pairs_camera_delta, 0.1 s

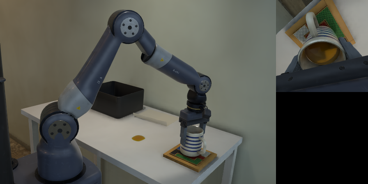R 207 181 1020, -5 96 29, -86 11 -50, 78. Base. Camera 534, 5 -96 -29

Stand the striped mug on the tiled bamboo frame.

position x=+1 y=+1 z=+1 rotation rx=+0.0 ry=+0.0 rz=-0.1 grip=-10 | base forward=+0 left=+0 turn_left=+0.0
